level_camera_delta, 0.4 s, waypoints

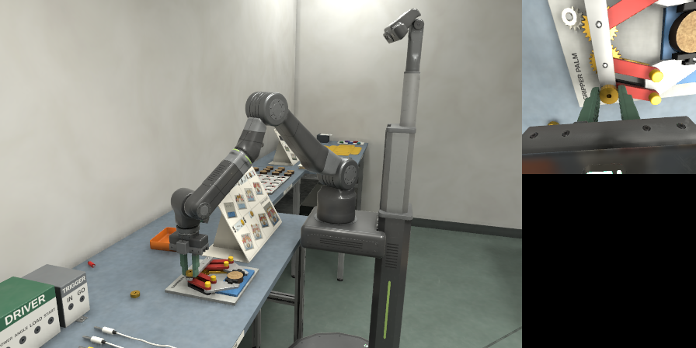R -216 584 1107, 1 100 0, 93 -1 -36, 26. Base. Camera 644, 0 24 97, 100 0 0

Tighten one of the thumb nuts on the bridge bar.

R500499499501531500515 B500500500
